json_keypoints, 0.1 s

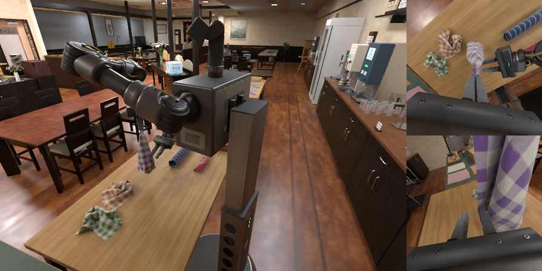R 374 83 233, -5 88 -47, 100 5 0, 27. L 418 111 402, -1 0 -100, -56 -83 0, 2. Base. Camera -363 745 841, 48 -76 -45, -84 -54 0
{"right": {"points": [379.5, -22.9, 289.9, 350.3, 81.4, 233.2, 397.4, 84.0, 233.3]}, "left": {"points": [418.8, 110.9, 521.7, 411.9, 102.0, 401.7, 424.2, 120.2, 401.7]}, "base": [0.0, 0.0, 0.000]}

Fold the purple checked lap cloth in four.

{"right": {"points": [378.4, -25.0, 275.7, 349.4, 79.5, 219.1, 396.5, 81.9, 219.1]}, "left": {"points": [418.6, 110.8, 521.9, 412.2, 102.7, 401.9, 423.4, 119.3, 401.9]}}
